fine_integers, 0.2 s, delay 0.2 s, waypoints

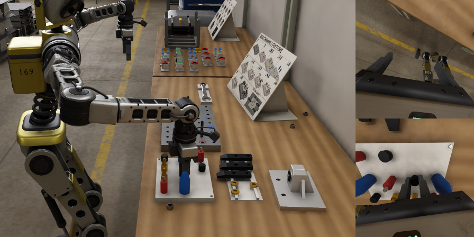R 378 -506 36, 0 0 -100, 0 -100 0, 21. L 322 321 182, 0 0 -100, 0 -100 0, 110. Base. Camera 100 -1516 690, 22 88 -41, 97 -24 2
37796,-50601,3584,31389,54,-12,2054,32203,32090,18177,-31409,-4,6,11000,0,0,0

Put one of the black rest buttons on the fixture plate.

37814,-50473,6430,31398,49,0,0,32253,32012,18140,-31404,-2,7,11000,0,0,0
